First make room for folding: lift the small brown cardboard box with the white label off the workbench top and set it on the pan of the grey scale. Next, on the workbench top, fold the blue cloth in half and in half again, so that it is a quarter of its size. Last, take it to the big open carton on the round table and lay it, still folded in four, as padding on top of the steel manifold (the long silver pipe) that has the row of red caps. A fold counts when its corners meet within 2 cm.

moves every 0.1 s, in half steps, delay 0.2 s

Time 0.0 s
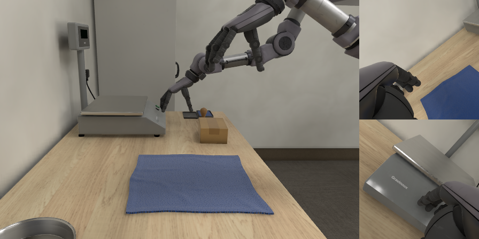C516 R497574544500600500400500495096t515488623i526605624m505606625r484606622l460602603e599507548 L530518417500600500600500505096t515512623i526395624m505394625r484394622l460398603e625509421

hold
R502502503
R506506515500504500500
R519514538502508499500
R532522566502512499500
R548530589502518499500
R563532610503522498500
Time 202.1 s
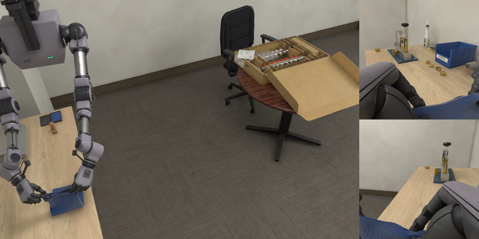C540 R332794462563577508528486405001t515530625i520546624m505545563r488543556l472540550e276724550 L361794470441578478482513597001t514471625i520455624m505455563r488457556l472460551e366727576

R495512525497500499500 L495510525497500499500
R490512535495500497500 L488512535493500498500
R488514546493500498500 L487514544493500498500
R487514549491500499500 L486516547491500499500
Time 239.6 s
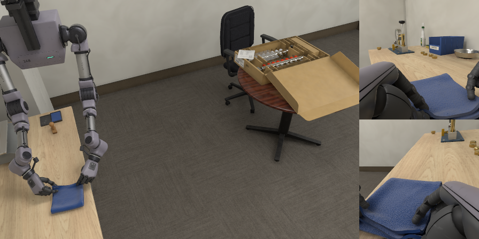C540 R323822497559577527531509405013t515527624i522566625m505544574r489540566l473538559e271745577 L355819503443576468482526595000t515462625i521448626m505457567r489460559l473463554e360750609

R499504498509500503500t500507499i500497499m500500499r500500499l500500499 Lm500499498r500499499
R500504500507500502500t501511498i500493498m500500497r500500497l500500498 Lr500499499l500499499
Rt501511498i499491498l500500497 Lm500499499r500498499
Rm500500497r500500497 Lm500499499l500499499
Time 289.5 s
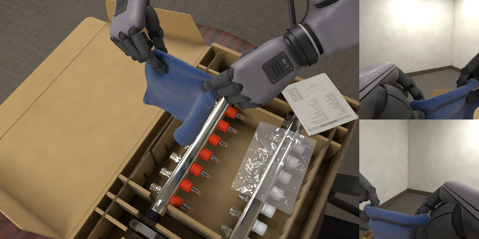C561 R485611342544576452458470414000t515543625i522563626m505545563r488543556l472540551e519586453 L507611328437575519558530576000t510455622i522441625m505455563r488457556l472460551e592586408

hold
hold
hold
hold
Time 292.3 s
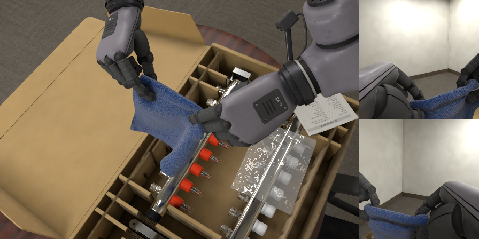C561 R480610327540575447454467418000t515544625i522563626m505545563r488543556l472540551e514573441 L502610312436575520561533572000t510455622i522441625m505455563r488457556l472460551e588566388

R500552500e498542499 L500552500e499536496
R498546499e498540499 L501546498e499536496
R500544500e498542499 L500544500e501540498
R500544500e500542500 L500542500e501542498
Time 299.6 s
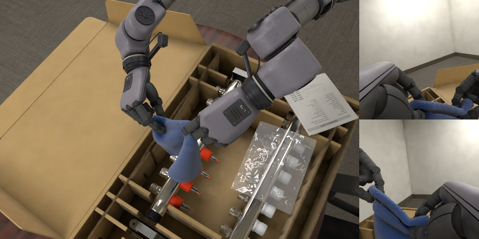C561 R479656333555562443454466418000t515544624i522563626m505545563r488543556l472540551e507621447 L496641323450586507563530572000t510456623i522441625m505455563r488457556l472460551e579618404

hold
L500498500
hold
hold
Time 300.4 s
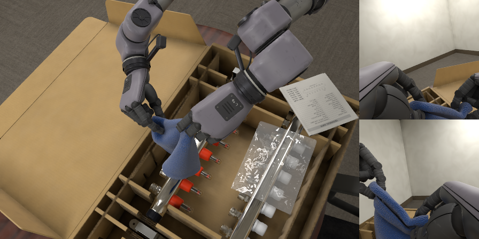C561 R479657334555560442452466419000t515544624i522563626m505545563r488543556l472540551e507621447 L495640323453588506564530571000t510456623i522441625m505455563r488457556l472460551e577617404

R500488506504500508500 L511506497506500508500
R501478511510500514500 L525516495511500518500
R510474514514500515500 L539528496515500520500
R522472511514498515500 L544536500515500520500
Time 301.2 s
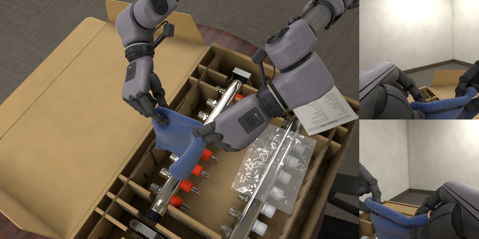C561 R482651337547572450457469415000t515544624i522562626m505545563r488543556l472540551e515626449 L503646324440578515559531575000t510456623i522441625m505455563r488457556l472460551e587625404

hold
hold
hold
L502500501
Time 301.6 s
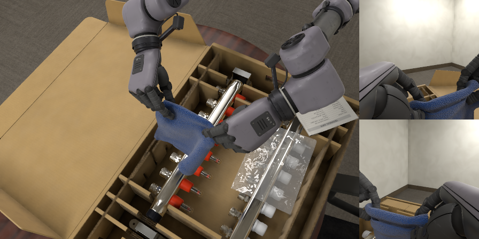C561 R485648339544576452458471414000t514544624i522562626m505545563r488543556l472540551e519628449 L507648325436575518558530576000t510456623i522441625m505455563r488457556l472460551e591628404

hold
hold
hold
hold
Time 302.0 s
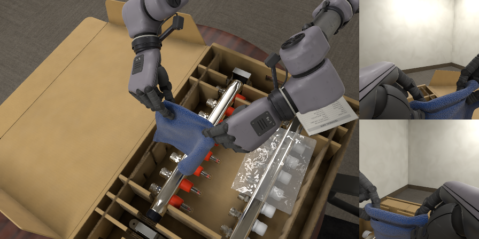C561 R485649339545576452458471414000t514544624i522562626m505545563r488543556l472540551e519628449 L507648325436575518558530576000t510456623i522441625m505455563r488457556l472460551e591628405

hold
R494504468497500501500 L495508469
R487512439497500503500 L490516442497500501500
R478518425495500503500 L480520426496500501500
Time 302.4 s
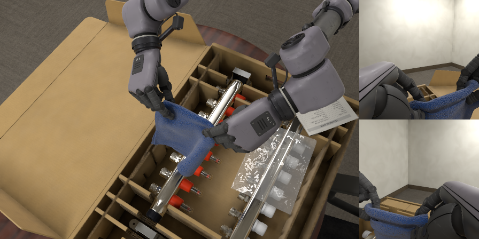C561 R485649339545576452458471414000t514544624i522562626m505545563r488543556l472540551e519628449 L507648325437575518558530576000t510456623i522441625m505455563r488457556l472460551e591628405

R475524443495500503500 L475524441495500503500
R483536475 L484536472
R496540499 L499542497
R512542521 L515542520
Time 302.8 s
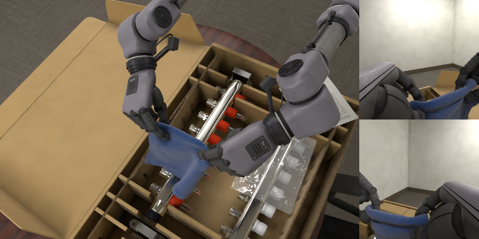C561 R481652326544575450458468415000t514544624i522562626m505545563r488543556l472540551e511615440 L503652313436575518558532575000t510456623i522441625m505455563r488457556l472460551e589616392

R522538537 L522536537
R529530547502500501500 L529532547501500498500
R531528552503500499500 L531530552503500499500
R531532552503500497500 L533532553505500497500
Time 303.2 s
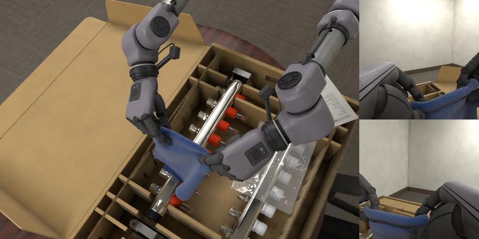C561 R482660329543575450458467415000t514544624i522562626m505545563r488543556l472540551e512618442 L505660315436575517557533575000t510456623i522441625m505455563r488457556l472460551e590619394

R533538553505500497500 L532536555505500497500
R533542553506500496500 L531542552506500496500
R532546550508500496500 L532546550508500496500
R530552550508498494500 L529550547509500497500
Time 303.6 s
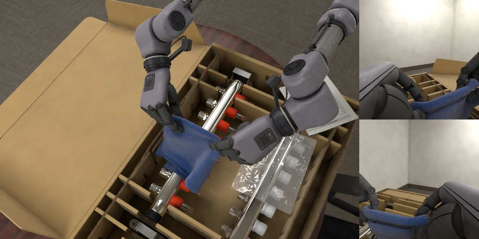C561 R489666340544576452458470415000t514544624i522562626m505545563r488543556l472540551e521630452 L512667326437575518558530576000t510456623i522441625m505455563r488457556l472460551e596631406

R525550544508498494500i499488496 L525552544509500497500
R523550539508500494500 L522550541508500494500
R519544532508500494500 L520544534508500494500
R515536524508500496500 L515536524508500496500
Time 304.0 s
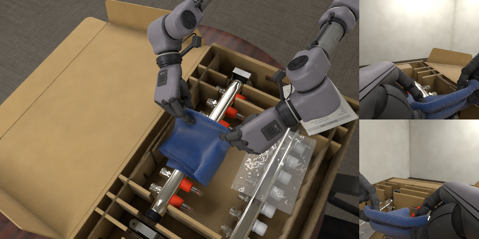C561 R495676350547576456457476413000t514544624i522562626m505545563r488543556l472540551e527637460 L518677336439576523558524578000t510456623i522441625m505455563r488457556l472460551e600638414

R511526518505498497500 L511528516505502497500
R506514508
L501504503501500498500
R498500499502500501500 L500500500
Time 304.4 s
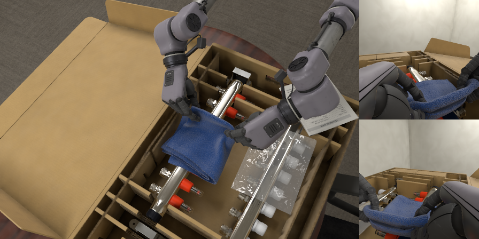C561 R499684356549577459456481412000t514544624i522562626m505545563r488543556l472540551e529639463 L521684342441577526559518578000t510456623i522441625m505455563r488457556l472460551e602640418

hold
hold
hold
hold
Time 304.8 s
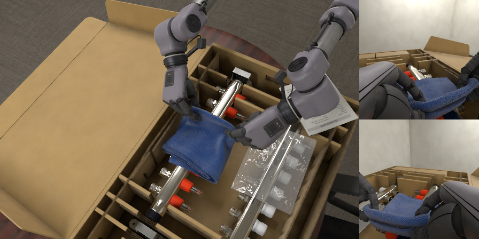C561 R499685356549577460457482412000t514544624i522562626m505545563r488543556l472540551e529639463 L522685342442577527559518578000t510456623i522441625m505455563r488457556l472460551e602641419

hold
R501498498
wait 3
R494480492495502503500 L492480491497500503500
R487460481492502504500 L487460481494500504500
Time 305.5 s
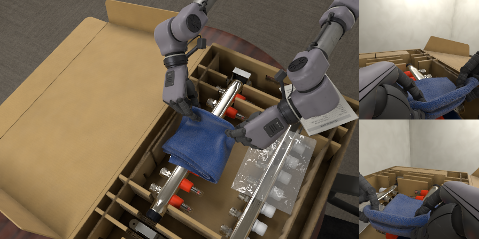C561 R499685356549577460457482412000t514544624i522562626m505545563r488543556l472540551e529639463 L522685342442577527559518578000t510456623i522441625m505455563r488457556l472460551e602641419

R483448473490500505500 L482448471492500506500
R482450473492500504500 L482450471492500506500
R483456475492500504500 L484452472494500506500
R482454473492500504500 L483454473494500504500
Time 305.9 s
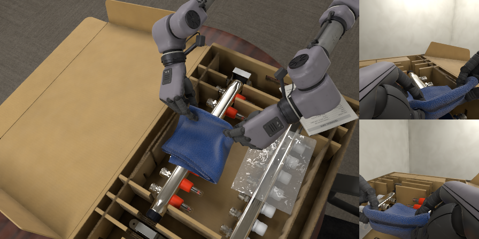C561 R497678353547577456457477413000t514544624i522562626m505545563r488543556l472540551e529638462 L519679339440576524559522578000t510456623i522441625m505455563r488457556l472460551e601639417

R482454471494500504500 L482452471494500504500
R482452471495500503500 L480452470494500504500
R484454472495500503500 L482452471495498503500
R483452473495500503500 L483452473495498503500
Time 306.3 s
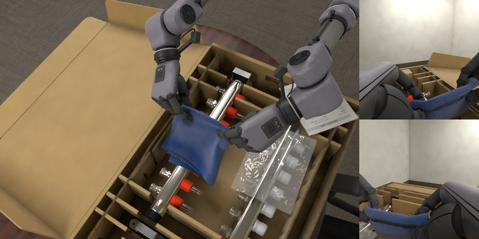C561 R493669347545576453457472414000t514544624i522562626m505545563r488543556l472540551e526636458 L516669333438575521558527577000t510456623i522441625m505455563r488457556l472460551e599637413

R483452475495500503500 L483452475495500503500
R480450477497500503500 L482450477
R473454485497500503500 L476454484497500501500
R466460493 L466460493
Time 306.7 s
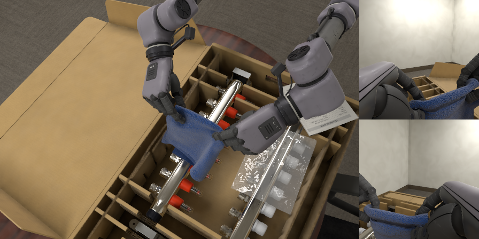C561 R489659341544575450458468415000t514544624i522562626m505545563r488543556l472540551e523632453 L512659328436575518557531576000t510456623i522441625m505455563r488457556l472460551e596633408

R454478506 L454478504
R453494510 L450494511
R467502510 L467502510
R488502504 L488502504
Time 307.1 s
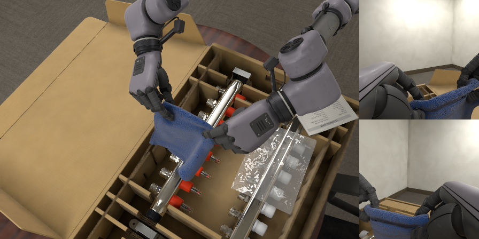C561 R483651340543575449458467416000t514544624i522562626m505545563r488543556l472540551e518629451 L506651326436575517557532575000t511456623i522441625m505455563r488457556l472460551e591628406

hold
hold
L500500500499500502500
L500500500
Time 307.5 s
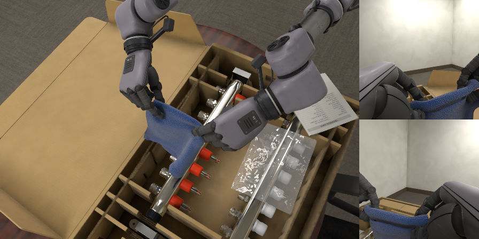C561 R479652341543575449458467416000t514544624i522562626m505545563r488543556l472540551e514628452 L501652327436575517557532575000t511456623i522441625m505455563r488457556l472460551e588627406

R500500500
hold
hold
hold
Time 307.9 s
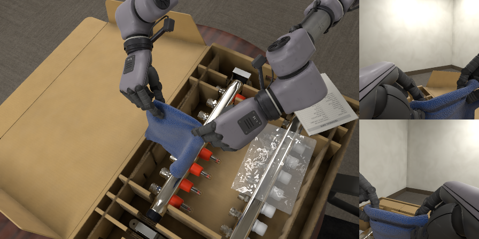C561 R479652341543575449458467416000t514544624i522562626m505545563r488543556l472540551e515628452 L501652327435574517557533575000t511456623i522441625m505455563r488457556l472460551e588627406

hold
hold
hold
hold
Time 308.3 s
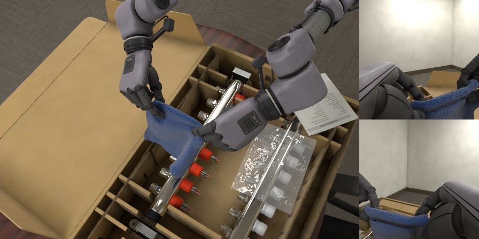C561 R479652341543575449458467416000t514544624i522562626m505545563r488543556l472540551e514628452 L501652327435574517557533575000t511456623i522441625m505455563r488457556l472460551e588627406

hold
hold
hold
hold
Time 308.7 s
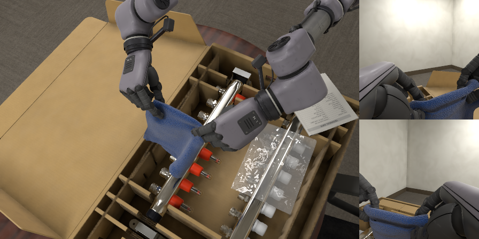C561 R479652341543575449458467416000t514544624i522562626m505545563r488543556l472540551e514628452 L501652327435574517557533575000t511456623i522441625m505455563r488457556l472460551e588627406

hold
hold
hold
hold
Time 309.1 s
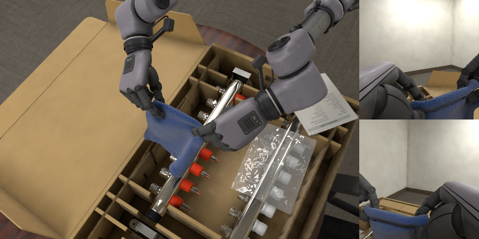C561 R479652341543575449458467416000t514544624i522562626m505545563r488543556l472540551e514628452 L501652327435574517557533575000t511456623i522441625m505455563r488457556l472460551e588627406

hold
hold
hold
hold
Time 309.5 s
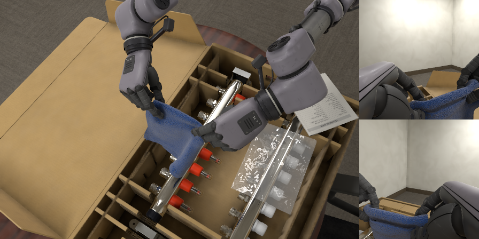C561 R479652341543575449458467416000t514544624i522562626m505545563r488543556l472540551e514628452 L501652327435574517557533575000t511456623i522441625m505455563r488457556l472460551e588627406

R504516508 L504514506
R510530516 L508530513
R515536524503500499500 L516536522501500498500
R518530527 L518532527
